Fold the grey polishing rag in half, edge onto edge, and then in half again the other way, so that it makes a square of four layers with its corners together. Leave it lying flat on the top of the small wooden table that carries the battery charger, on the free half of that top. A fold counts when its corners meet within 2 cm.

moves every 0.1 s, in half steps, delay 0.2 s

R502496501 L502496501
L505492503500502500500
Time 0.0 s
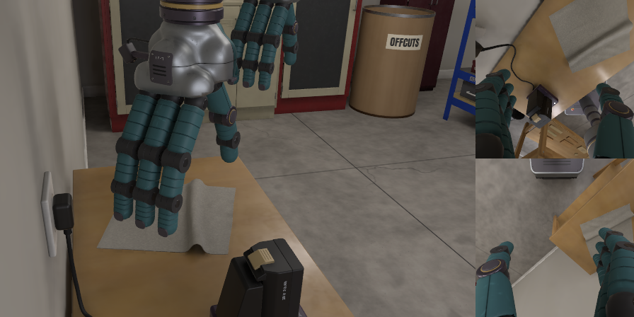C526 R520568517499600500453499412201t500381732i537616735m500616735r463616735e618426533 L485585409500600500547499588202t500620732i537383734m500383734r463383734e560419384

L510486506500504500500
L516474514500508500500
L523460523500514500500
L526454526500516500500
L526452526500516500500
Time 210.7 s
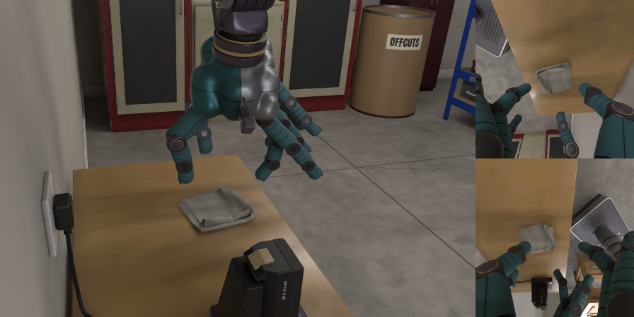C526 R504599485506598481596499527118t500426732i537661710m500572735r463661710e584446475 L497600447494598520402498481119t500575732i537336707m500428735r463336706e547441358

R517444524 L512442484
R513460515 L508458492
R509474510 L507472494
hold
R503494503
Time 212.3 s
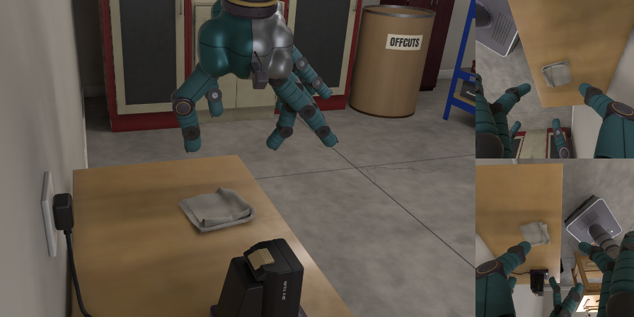C526 R508583491507598481596498527118t500425732i537661710m500572734r463661710e591436478 L501583442495598520402499481119t500575732i537336707m500427735r463336706e557430353

done
